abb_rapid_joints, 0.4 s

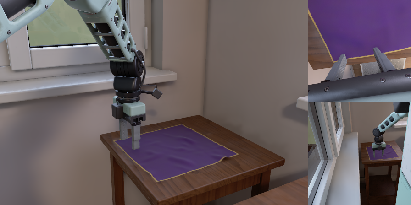R joints -27 55 13 81 -15 46 41, 713 219 32, 0 0 -100, 7 -100 0, 64. Torso joints 557. Camera 410 -506 398, 44 84 -31, 88 -47 0
MoveAbsJ [-26.5,55.0,13.2,80.8,-15.0,45.9,40.9], vmax, fine, tool0;
g_MoveTo 64.1;
Set_torso [556.7];

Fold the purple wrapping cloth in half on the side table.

MoveAbsJ [-30.9,58.4,12.9,73.5,-14.2,49.8,43.8], vmax, fine, tool0;
g_MoveTo 28.1;
